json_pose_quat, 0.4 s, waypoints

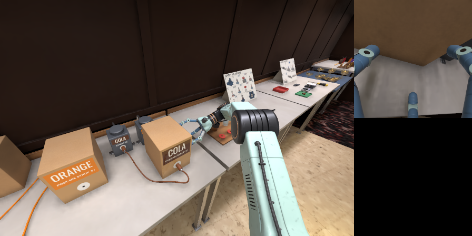R 547 -104 85, 12 88 -47, 99 -10 7, 114, tips 0 -65 147, 56 33 147, -57 33 147. Base. Camera 63 174 564, 76 -34 -55, -41 -91 0
{"arm": {"position": [0.547, -0.104, 0.085], "rotation": [0.323, -0.622, -0.590, -0.402], "gripper": 0.114, "thumb": [0.000, -0.065, 0.147], "index": [0.056, 0.033, 0.147], "middle": [-0.057, 0.033, 0.147]}, "base": [0.000, 0.000, 0.000]}

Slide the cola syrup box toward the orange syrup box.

{"arm": {"position": [0.544, -0.087, 0.085], "rotation": [0.321, -0.622, -0.591, -0.401], "gripper": 0.115, "index": [0.057, 0.033, 0.147]}}
